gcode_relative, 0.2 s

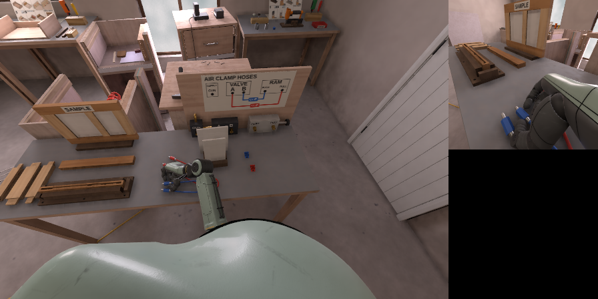R 303 463 800, -49 24 -84, 40 92 3, 15, tips 23 32 128, 23 80 130, 8 53 90, -13 48 80. Base. Head 28 53. Camera 95 34 1601, 53 28 -80, 47 -88 0

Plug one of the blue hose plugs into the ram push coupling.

G91 G1 X0.0 Y0.0 Z0.0 A0.0 B0.0 C0.0 S14.8
M100 (thumb) -0.2 1.0 0.0
M100 (index) 0.0 -1.1 0.0
